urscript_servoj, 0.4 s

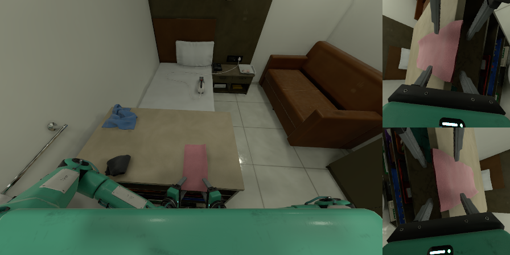R joints 20 41 -98 124 -45 -70 13, 320 -68 795, 79 33 -52, 56 -4 83, 70. L joints 44 33 -123 123 -38 -77 24, 327 37 796, 74 -42 -53, -56 4 -82, 70. Torso joints 717. Base. Head 0 50. Camera 130 0 1504, 64 0 -77, 0 -100 0
servoj([0.3447, 0.7151, -1.7124, 2.1571, -0.7923, -1.2172, 0.2191]) # right
rq_move(92) # right
servoj([0.7694, 0.5687, -2.1454, 2.1430, -0.6561, -1.3405, 0.4197]) # left
rq_move(93) # left
set_torso([0.717])
set_base([0.000, 0.000, 0.0000])
set_head([-0.0004, 0.8718])

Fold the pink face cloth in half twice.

servoj([0.3411, 0.7196, -1.7120, 2.1804, -0.7902, -1.2302, 0.2044]) # right
rq_move(143) # right
servoj([0.7691, 0.5742, -2.1446, 2.1645, -0.6548, -1.3523, 0.4073]) # left
rq_move(144) # left
set_base([0.000, 0.000, 0.0001])
